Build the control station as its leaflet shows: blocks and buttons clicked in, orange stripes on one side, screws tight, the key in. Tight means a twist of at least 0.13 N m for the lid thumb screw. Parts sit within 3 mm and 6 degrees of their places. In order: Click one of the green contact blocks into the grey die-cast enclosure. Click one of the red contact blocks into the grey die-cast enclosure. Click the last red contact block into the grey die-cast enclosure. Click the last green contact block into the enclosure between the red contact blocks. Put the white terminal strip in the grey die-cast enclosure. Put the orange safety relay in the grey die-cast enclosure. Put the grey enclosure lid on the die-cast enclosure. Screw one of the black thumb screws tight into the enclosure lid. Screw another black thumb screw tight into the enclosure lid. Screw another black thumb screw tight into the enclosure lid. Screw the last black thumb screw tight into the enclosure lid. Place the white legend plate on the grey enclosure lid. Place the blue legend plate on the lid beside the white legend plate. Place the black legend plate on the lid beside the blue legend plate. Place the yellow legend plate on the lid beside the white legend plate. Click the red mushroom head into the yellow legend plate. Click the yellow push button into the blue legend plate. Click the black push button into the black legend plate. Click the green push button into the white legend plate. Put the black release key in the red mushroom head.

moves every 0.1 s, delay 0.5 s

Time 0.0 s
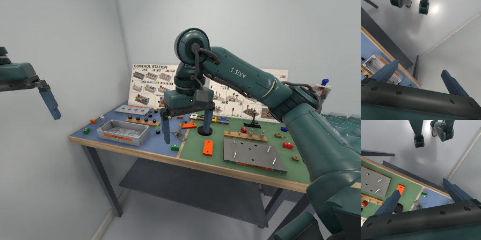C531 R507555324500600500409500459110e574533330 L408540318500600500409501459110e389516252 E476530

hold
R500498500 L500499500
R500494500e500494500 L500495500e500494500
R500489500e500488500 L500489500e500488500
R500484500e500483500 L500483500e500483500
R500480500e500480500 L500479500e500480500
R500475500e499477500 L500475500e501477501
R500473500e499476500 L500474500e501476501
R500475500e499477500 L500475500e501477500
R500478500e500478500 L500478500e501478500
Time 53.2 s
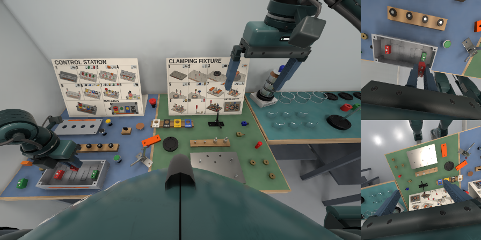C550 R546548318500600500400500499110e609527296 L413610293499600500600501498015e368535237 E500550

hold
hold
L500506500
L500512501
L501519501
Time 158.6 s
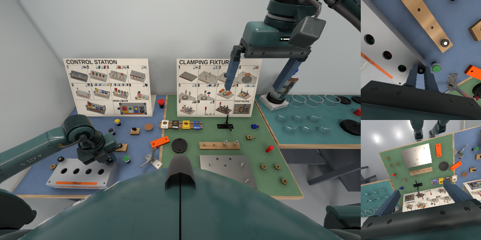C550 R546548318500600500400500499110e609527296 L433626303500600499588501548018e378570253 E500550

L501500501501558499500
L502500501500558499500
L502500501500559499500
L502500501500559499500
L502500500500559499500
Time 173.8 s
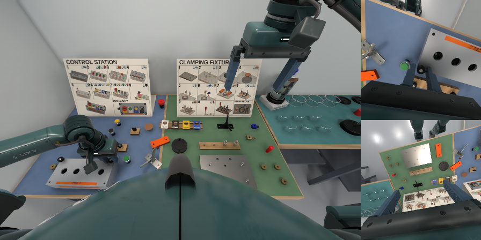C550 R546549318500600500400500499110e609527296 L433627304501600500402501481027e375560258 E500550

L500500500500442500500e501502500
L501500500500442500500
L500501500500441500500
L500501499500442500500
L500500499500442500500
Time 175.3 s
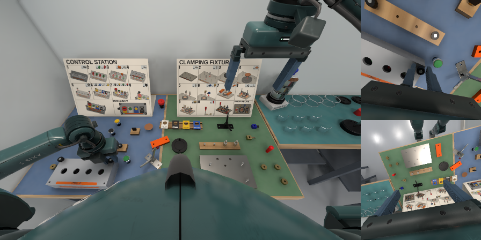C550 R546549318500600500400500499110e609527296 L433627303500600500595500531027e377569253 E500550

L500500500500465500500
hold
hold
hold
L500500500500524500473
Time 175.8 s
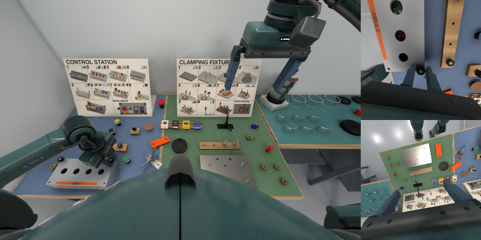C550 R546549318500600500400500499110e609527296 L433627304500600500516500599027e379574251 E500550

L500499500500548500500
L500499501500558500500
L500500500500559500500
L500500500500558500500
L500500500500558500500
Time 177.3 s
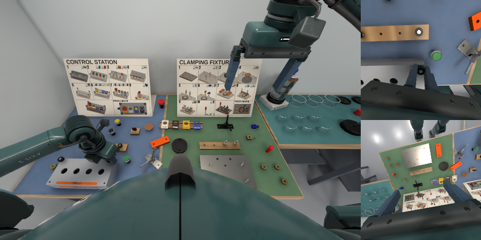C550 R546549318500600500400500499110e609527296 L433627303500600500593500463018e376566255 E500550

L501500501500558499500
L501500501500558499500
L501500501500558499500
L500500501500558500500
L500500501500558500500
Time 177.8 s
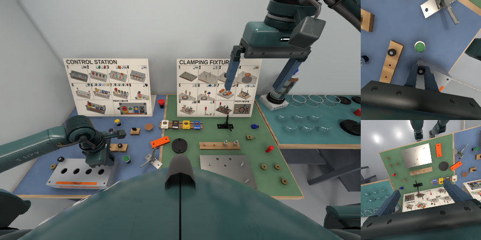C550 R546549318500600500400500499110e609527296 L433627304499600500510500400018e376563257 E500550

L500499500500558500500
L500499500500559500500
L500499500500555500500
L500499500500534500500
L500499500500512500500
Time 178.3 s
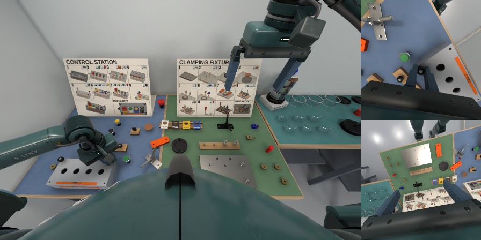C550 R546549318500600500400500499110e609527296 L433627304500600500416500445018e375560258 E500550

hold
hold
hold
hold
hold
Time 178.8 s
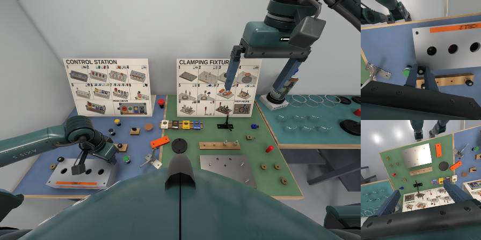C550 R546549318500600500400500499110e609527296 L433627304500600500407500535018e374559259 E500550

L500498500
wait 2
L500498500500478500514
L500498500500456500509
L500498500500448500500
L501501499500449499500
L500501500500448500500
L500500500500447500500
L500500500500447500500
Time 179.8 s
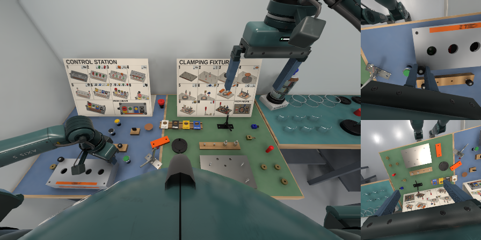C550 R546549318500600500400500499110e609527296 L433627304500600500403500525018e375559259 E500550

L500500500500447500500
L500500501500448500500e500501500
L500501500500448500500
L500500500500447500500
L501500499500447500500
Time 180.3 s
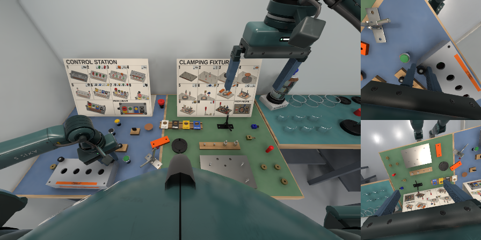C550 R546549318500600500400500499110e609527296 L433627304500600501425501434027e375561257 E500550

L501500499500447500500
L500500500500451500500
L499500500500470500500
L499500500500489500500
L500500500
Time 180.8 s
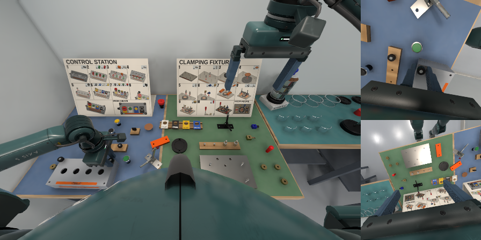C550 R546549318500600500400500499110e609527296 L433627304500600501513501401027e375563257 E500550

hold
hold
hold
hold
L500501500
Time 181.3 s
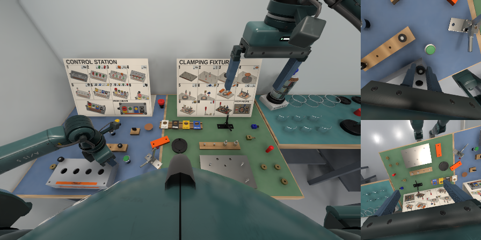C550 R546548318500600500400500499110e609527296 L433627303500600500572500430027e376564256 E500550

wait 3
L500500500500515500473
L500500500500530500500
L500500500500535500500
L500500500500535500500
L500500500500534500500
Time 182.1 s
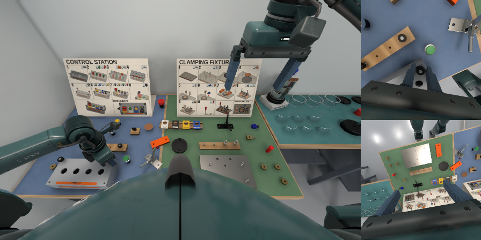C550 R546548318500600500400500499110e609527296 L433627303500600500572500430027e376565256 E500550

L500500500500534500500
L500500499500534500500
L500500499500534500500
L500500499500535500500
L500500499500533500500
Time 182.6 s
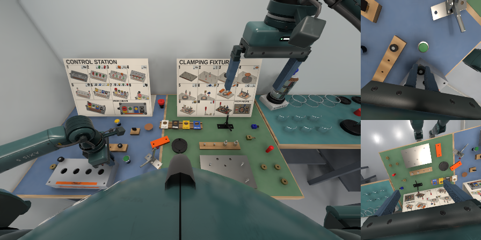C550 R546548318500600500400500499110e609527296 L433627304500600500531501405018e375563256 E500550

L500500499500525500500
L500500499500516500500
L500500499500513500500
L500500500500496500500
hold
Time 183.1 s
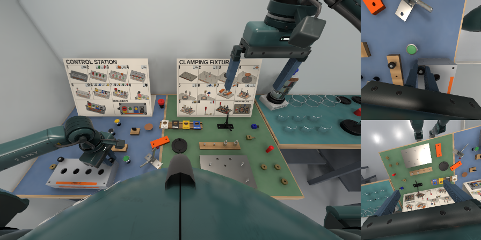C550 R546548318500600500400500499110e609527296 L433627304500600501469501405018e375562257 E500550

hold
hold
hold
L500500500500503500500
L500500501500506500500
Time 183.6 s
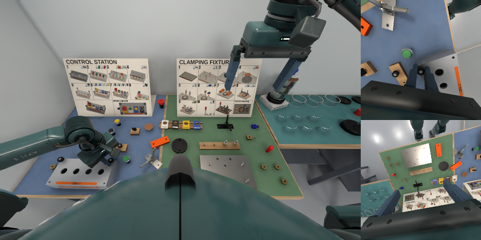C550 R546548318500600500400500499110e609527296 L433627304500600501443501418018e375561257 E500550

L499500501500507500500
L499500501500507500500
hold
hold
L499500501500501500516
hold
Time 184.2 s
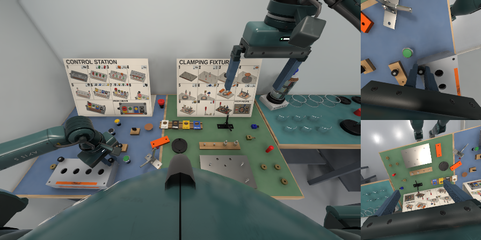C550 R546548318500600500400500499110e609527296 L433627304500600501447501415018e375561257 E500550

hold
hold
L500499500
L500492500
L500484501500498500500
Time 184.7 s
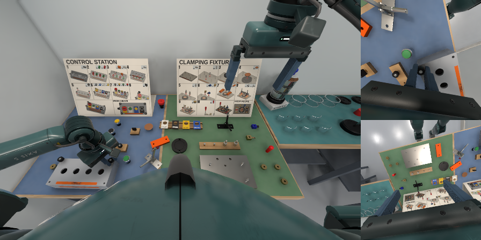C550 R546548318500600500400500499110e609527296 L433627304500600501441501419021e375561257 E500550

L501479503500485500500
L502478506500470500500
L502485511500462500500
L500493516500459500500
L499498518500458500500
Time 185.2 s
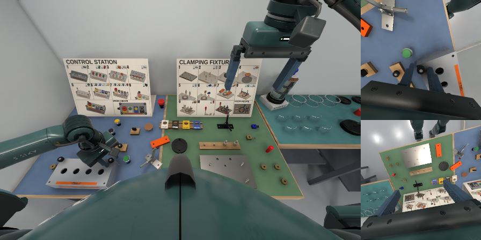C550 R546548318500600500400500499110e609527296 L433626304500600501441501419034e375560257 E500550

L499500517500458500500
L499501516500457500500
L499502514500458500500
L499503514500458500500
L499504515500457500500
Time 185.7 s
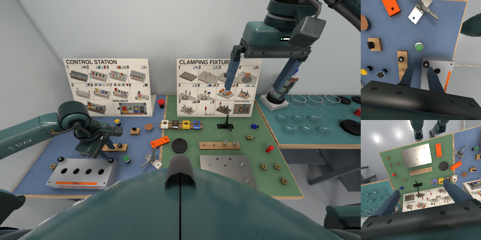C550 R546548318500600500400500499110e609527296 L433617308500600501482501402034e376561260 E500550

L500505517500457500500
L501506517500458500500
L500510514500459500500
L499514510500462500500
L499514505501474501500
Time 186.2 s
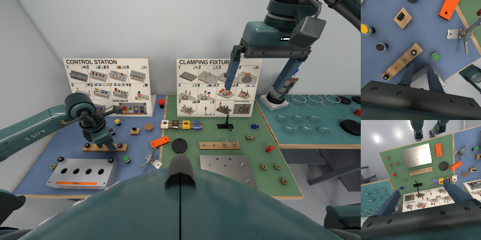C550 R546548318500600500400500499110e609527296 L432618317500600500564500423034e379566264 E500550

L500512501501488501500
L500508500500496500500
hold
L500500500
hold
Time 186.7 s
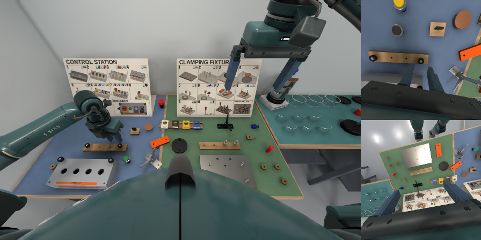C550 R546548318500600500400500499110e609527296 L433622324500600499599500489034e384572267 E500550

hold
hold
hold
L500507499500501500500
L501513498
L501516498
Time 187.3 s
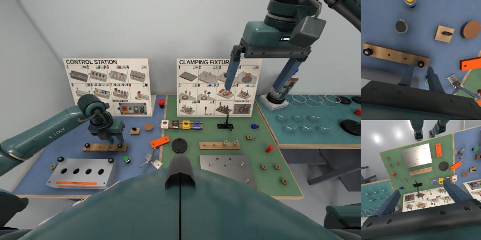C550 R546548318500600500400500499110e609527296 L433626325500600500600500501034e385573267 E500550

L500516498
L500514499
L500510501
L501506501
hold
L500500500
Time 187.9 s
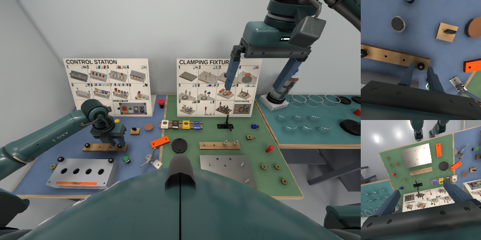C550 R546548318500600500400500499110e609527296 L433631324500600500600500500034e385575266 E500550

hold
L500499500500500500467
L500500500
L500500500
hold
hold
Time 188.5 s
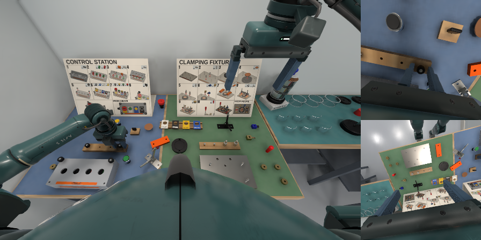C550 R546548318500600500400500499110e609527296 L433635324500600500600500500034e386576266 E500550

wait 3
L500492500
L500483500500499500500
L499474500500492500500
L495470497500483500500
L485468489500472500500
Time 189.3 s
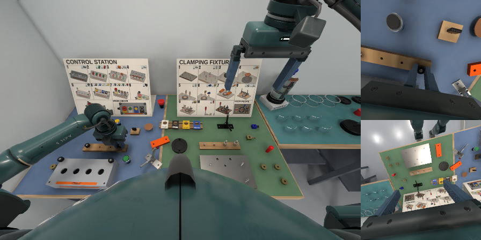C550 R546548318500600500400500499110e609527296 L433635324500600500600500500018e386576266 E500550

L476471480500465500500
L469481476500461500500
L467492475499459500500
L469498477499459500500
L471500477500458500500
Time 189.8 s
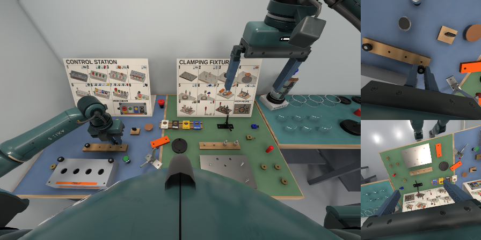C550 R546548318500600500400500499110e609527296 L432625324500600500599500513018e384573266 E500550

L471500476500458500500
L471500476500459500500
L470500476500459500500
L469500475500459499500
L468499474500459499500e505435489
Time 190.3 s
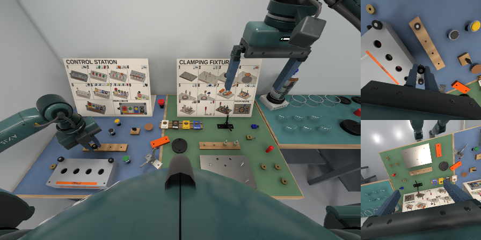C550 R546548318500600500400500499110e609527296 L417616312500600500566500575018e373560251 E500550

L467499474500460500500
L469501476500464500500
L471503478500469500500
L477506482499477500500
L483509487499484500500
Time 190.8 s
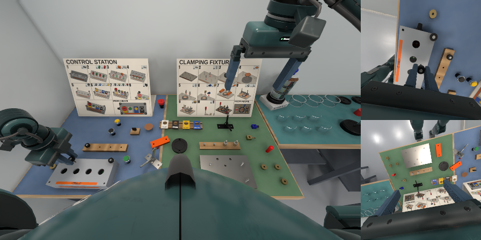C550 R546548318500600500400500499110e609527296 L401616299500600500495500600018e368529239 E500550

L490512493500490500500
L497512498
L501508500
hold
hold
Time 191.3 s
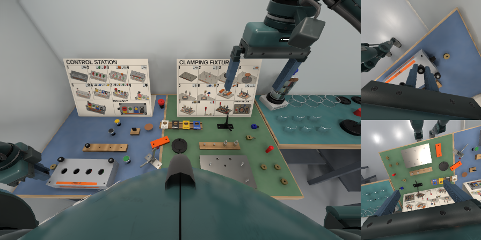C550 R546549318500600500400500499110e609527296 L385618287500600500437500578018e372510235 E500550

L500500500
hold
hold
hold
hold
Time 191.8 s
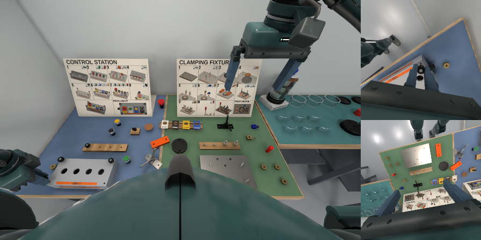C550 R546549318500600500400500499110e609527296 L383622285500600500431500572018e371512235 E500550

L499500499
L499502499
L499503500
L500504500
L499504500
L499505500
L500505500
L500506500
L500506501
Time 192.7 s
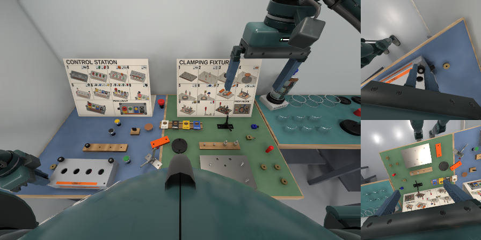C550 R546549318500600500400500499110e609527296 L382623285500600500431500572018e371512235 E500550

L500504501
hold
hold
L500504501500524500500
L500504501500549500500
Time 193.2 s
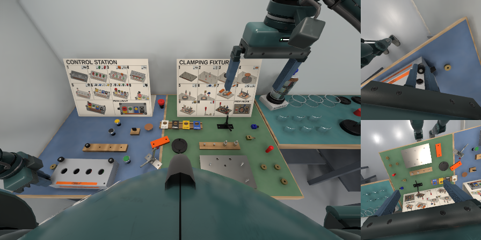C550 R546549318500600500400500499110e609527296 L382626284501600500431500572018e370514236 E500550

L500504500500559500500
L499504500500560500500
L499504500500561500500
L499504500500560501500
L499504500500561501500
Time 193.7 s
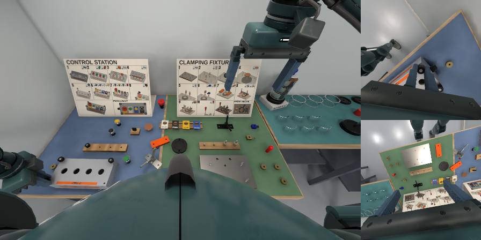C550 R546549318500600500400500499110e609527296 L382626285500600500450500587018e370515236 E500550

L499504500500561500500
L499504500500561500500
L499504500500561500500
L499503500499560500500
L499503500499561500500
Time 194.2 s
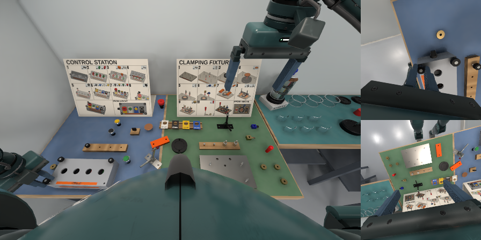C550 R546549318500600500400500499110e609527296 L382626284499600500555501583018e370514237 E500550

L499503500500560500500
L499503500500561500500
L499503500500560500500
L499504500500561500500
L499504500500561500500
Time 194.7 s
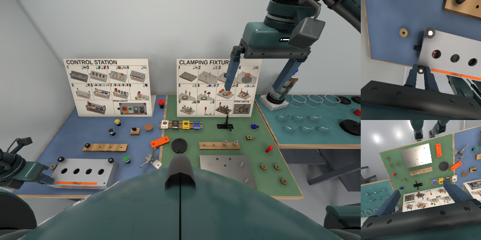C550 R546549318500600500400500499110e609527296 L382626284499600500599501487018e370513238 E500550

L499504501500561500500
L499504501500560500500
L499504501500561500500
L499503501500561500500
L499503501500560500500
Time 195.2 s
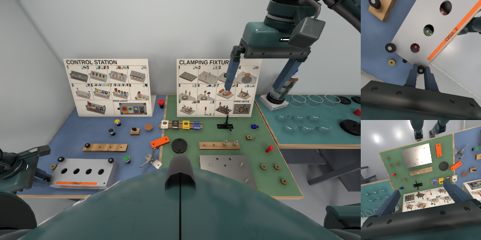C550 R546549318500600500400500499110e609527296 L381626284500600501530501405018e370513238 E500550

L499503501500560501500
L499503501500556500500
L499503501500536500500
hold
L499503501500503500500
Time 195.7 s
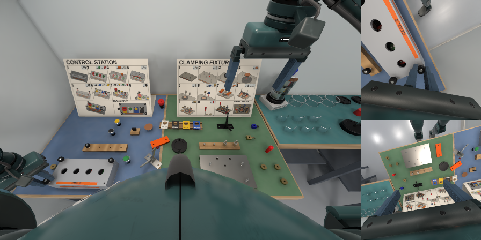C550 R546549318500600500400500499110e609527296 L382626284501600500428501431018e371512239 E500550

hold
hold
L500501500
hold
hold
